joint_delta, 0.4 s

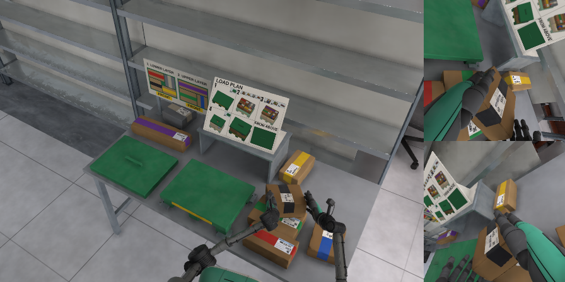R joints 94 30 -48 64 96 -54 62, 770 -68 236, -3 97 -23, 93 -6 -36, 30, tips 56 104 74, 27 143 97, 4 154 101, -18 146 96, -40 122 86. L joints 88 3 -44 81 8 -87 149, 764 -26 244, 77 -56 -31, -37 -78 50, 30, tips 56 -104 74, 27 -143 96, 5 -153 103, -18 -145 97, -40 -125 82. Torso joints 79. Base. Camera -303 -200 1643, 64 32 -70, 42 -91 -3

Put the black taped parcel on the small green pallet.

R493484511493530490478501t501500500i500500500m499500499r507474521l501495505 L492498505504507531505485t501500500i500500500m497511511r504516515l500504506 B507498517
